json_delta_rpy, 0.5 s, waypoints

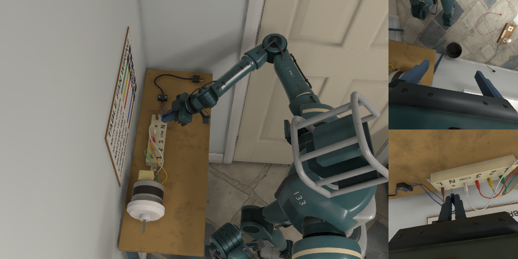R 545 -327 87, 72 0 -69, -1 100 -1, 9. L 336 247 260, 0 0 -100, 0 100 0, 110. Base. Camera 406 554 1405, 2 -54 -84, -100 -6 2

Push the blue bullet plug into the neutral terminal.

{"right": {"position": {"x": 26.0, "y": 3.9, "z": -17.9}, "rotation": {"roll": 1.1, "pitch": -13.4, "yaw": -0.5}, "grip": 0.00}, "left": {"position": {"x": 0.1, "y": 0.0, "z": 0.0}}, "base": {"forward": 0.0, "left": -0.2, "turn_left": 0.0}}
